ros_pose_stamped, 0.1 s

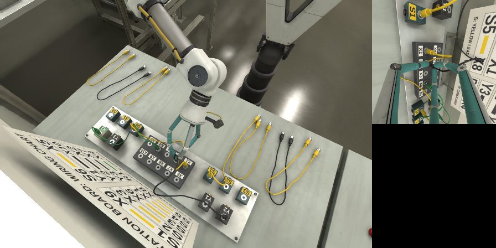R 622 -168 90, 64 -7 -77, 64 -51 58, 13, tips 0 -22 199, 9 2 200, -7 6 200. Base. Camera 772 -46 688, -40 -22 -89, -45 89 -2
pose: {position: {x: 0.6216, y: -0.1678, z: 0.0896}, orientation: {x: 0.824, y: 0.453, z: 0.279, w: 0.197}}
gripper: {position: 0.0135}
thumb: {thumb_x: 0.0000, thumb_y: -0.0217, thumb_z: 0.1993}
index: {index_x: 0.0085, index_y: 0.0015, index_z: 0.2004}
middle: {middle_x: -0.0070, middle_y: 0.0057, middle_z: 0.2000}
base: {forward: 0.0000, left: 0.0000, turn_left: 0.000}

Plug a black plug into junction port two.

pose: {position: {x: 0.6222, y: -0.1681, z: 0.0873}, orientation: {x: 0.824, y: 0.452, z: 0.279, w: 0.197}}
gripper: {position: 0.0001}
thumb: {thumb_x: 0.0000, thumb_y: -0.0212, thumb_z: 0.1993}
index: {index_x: -0.0012, index_y: 0.0020, index_z: 0.1976}
middle: {middle_x: 0.0023, middle_y: 0.0035, middle_z: 0.1968}
base: {forward: 0.0001, left: 0.0000, turn_left: 0.000}
